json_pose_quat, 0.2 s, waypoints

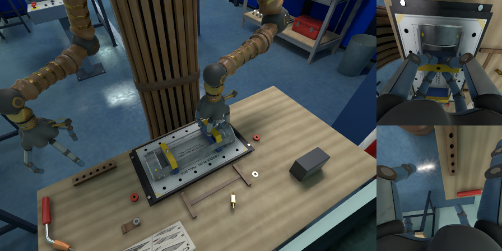R 300 -520 151, 0 0 -100, 76 -64 0, 149, tips 0 -84 179, 144 0 159, 0 85 179, -146 0 158. L 317 131 115, -2 0 -100, 46 89 -1, 29, tips 0 22 177, 21 3 177, -3 -27 177, -28 -4 177. Base. Camera 885 -69 813, -65 11 -75, 23 97 -6
{"right": {"position": [0.300, -0.520, 0.151], "rotation": [0.000, -0.907, -0.422, -0.002], "gripper": 0.149, "thumb": [0.000, -0.084, 0.179], "index": [0.144, 0.000, 0.159], "middle": [0.000, 0.085, 0.179], "ring": [-0.146, 0.000, 0.158]}, "left": {"position": [0.317, 0.131, 0.115], "rotation": [0.008, -0.235, -0.972, 0.004], "gripper": 0.029, "thumb": [0.000, 0.022, 0.177], "index": [0.021, 0.003, 0.177], "middle": [-0.003, -0.027, 0.177], "ring": [-0.028, -0.004, 0.177]}, "base": [0.000, 0.000, 0.000]}

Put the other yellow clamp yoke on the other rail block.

{"right": {"index": [0.147, 0.000, 0.157], "ring": [-0.145, 0.000, 0.158]}, "left": {"position": [0.316, 0.130, 0.106], "gripper": 0.014, "thumb": [-0.002, 0.006, 0.167], "index": [0.006, -0.012, 0.168], "middle": [0.012, -0.007, 0.166], "ring": [-0.006, 0.013, 0.165]}, "base": [0.000, 0.000, -0.001]}
